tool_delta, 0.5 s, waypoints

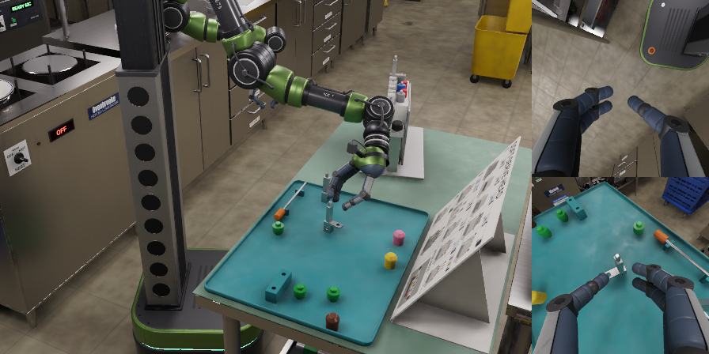R 181 788 1209, -60 72 -36, -50 1 86, 31, tips 0 -25 145, 12 24 147, -12 24 146. L 4 862 1946, 19 98 1, -98 19 -2, 20, tips 0 19 145, 12 -18 147, -12 -18 147. Base. Camera 1772, 0 51 86, 100 0 0

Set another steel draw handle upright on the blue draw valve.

R525495505482432517499t500500500i500500500m500499500 L500500500500500500501t500500500i500500500m500500500 B500500500
